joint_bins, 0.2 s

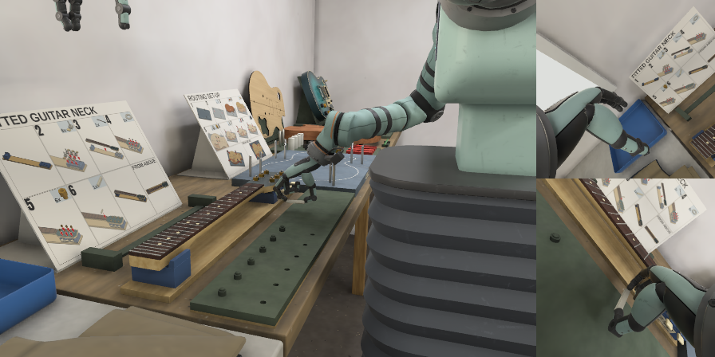R joints 10 51 -46 120 30 -73 76, 356 -209 20, 0 0 -100, 99 14 0, 24, tips 13 14 90, 13 64 91, 6 37 55. L joints 78 75 -54 110 101 -94 82, 501 254 389, 0 0 -100, -100 0 0, 70, tips 12 2 105, 18 -80 105, 3 -81 105. Torso joints 384. Base. Camera 77 774 329, 32 -92 -24, -94 -33 0

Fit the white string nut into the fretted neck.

136 128 135 133 144 111 133 29 128 128 128 128 128 128 128 128 128 128 128 128 128 128 128 128 221 128 128 128 128 128 128 128 128 128 128 128 128 128
